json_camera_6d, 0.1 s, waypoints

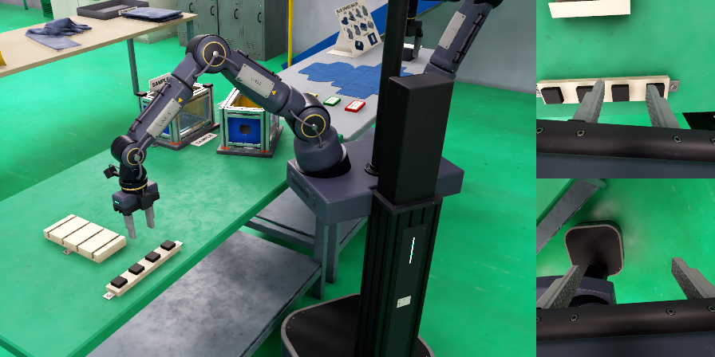R 464 -428 1870, 0 87 48, 92 -19 33, 110. L -332 131 1407, 3 88 47, 64 -38 67, 50. Base. Camera 888, 0 -87 -49
{"right": {"position": [0.464, -0.428, 1.870], "rotation": [-0.382, -0.447, 0.809, 0.924, -0.187, 0.334], "gripper": 0.110}, "left": {"position": [-0.332, 0.131, 1.407], "rotation": [-0.766, -0.284, 0.577, 0.642, -0.378, 0.667], "gripper": 0.050}, "base": [0.000, 0.000, 0.000]}

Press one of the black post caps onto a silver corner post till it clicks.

{"right": {"position": [0.464, -0.428, 1.871], "rotation": [-0.382, -0.448, 0.808, 0.924, -0.187, 0.333], "gripper": 0.110}, "left": {"position": [-0.353, 0.181, 1.347], "rotation": [-0.798, -0.276, 0.537, 0.603, -0.391, 0.695], "gripper": 0.050}, "base": [0.000, 0.000, 0.000]}
